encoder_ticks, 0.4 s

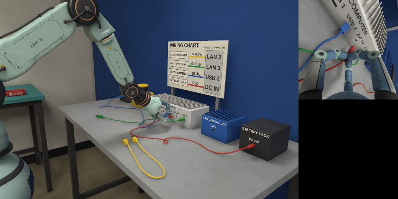R joints -6 40 104 22 -24 45, 666 36 46, 77 -6 -63, 24 -89 39, 1, tips 0 -10 133, 5 3 130, -8 6 133. Torso joints 280. Base. Camera 18 -729 381, 56 79 -24, 82 -58 0
1980,2502,3234,2299,1775,2566,1,0,-10,133,5,3,130,-8,6,133,280,0,0,2048

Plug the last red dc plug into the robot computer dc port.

1979,2507,3227,2305,1776,2562,0,0,-4,129,1,1,127,-2,1,128,280,0,0,2048
